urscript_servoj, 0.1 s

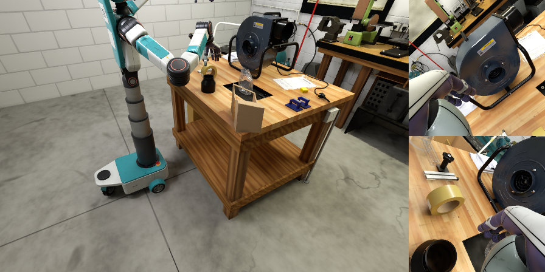R joints 32 65 -17 126 73 -80 10, 441 -262 1075, -1 -4 -100, 84 54 -3, 93, tips 15 -10 122, 21 103 119, 4 105 123, -13 105 119, -28 102 98. L joints 123 13 -80 81 -97 98 -112, 518 -51 1370, 0 0 -100, -100 0 0, 93, tips 15 10 122, 21 -103 119, 4 -105 123, -13 -106 119, -28 -102 98. Torso joints 462. Camera -217 -1347 1487, 39 68 -62, 87 -49 1
servoj([0.5656, 1.1336, -0.2961, 2.1919, 1.2746, -1.4019, 0.1669]) # right
rq_move(0) # right
set_thumb([0.015, -0.010, 0.122]) # right
set_index([0.021, 0.103, 0.119]) # right
set_middle([0.004, 0.105, 0.123]) # right
set_ring([-0.013, 0.105, 0.119]) # right
set_little([-0.028, 0.102, 0.098]) # right
servoj([2.1526, 0.2228, -1.3931, 1.4183, -1.6893, 1.7100, -1.9617]) # left
rq_move(0) # left
set_thumb([0.015, 0.010, 0.122]) # left
set_index([0.021, -0.103, 0.119]) # left
set_middle([0.004, -0.105, 0.123]) # left
set_ring([-0.013, -0.106, 0.119]) # left
set_little([-0.028, -0.102, 0.098]) # left
set_torso([0.462])

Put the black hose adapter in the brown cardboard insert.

servoj([0.5026, 1.0431, -0.2774, 2.1992, 1.1984, -1.4007, 0.1461]) # right
servoj([2.1525, 0.2230, -1.3931, 1.4193, -1.6892, 1.7100, -1.9610]) # left
